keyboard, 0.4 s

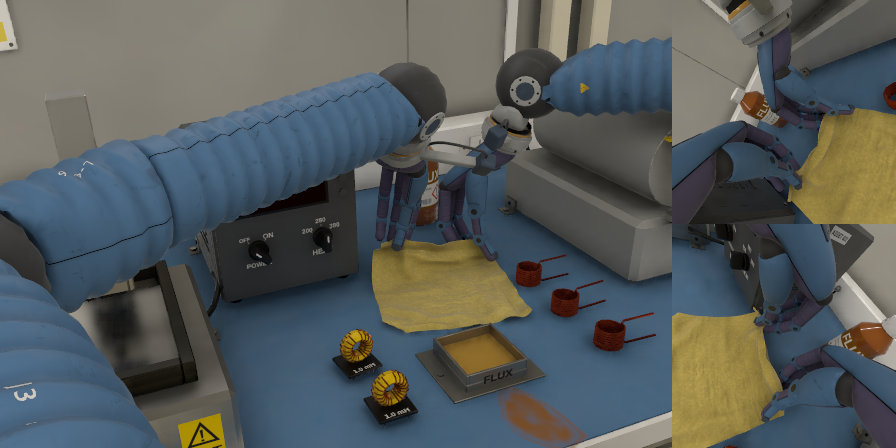R 176 442 829, 11 95 -28, -73 28 63, 21, tips 15 24 144, 23 60 142, 6 60 142, -10 59 138. L 63 409 811, -16 99 2, -17 -1 -99, 0, tips 15 -35 144, 23 -49 142, 6 -48 142, -10 -44 138. Camera 463, -2 43 90, 100 5 0

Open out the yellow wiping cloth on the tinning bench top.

R> a4 f1 w3 x14 thumb 0 5 -1 index 0 -7 0 middle 0 -7 0 ring 0 -8 0
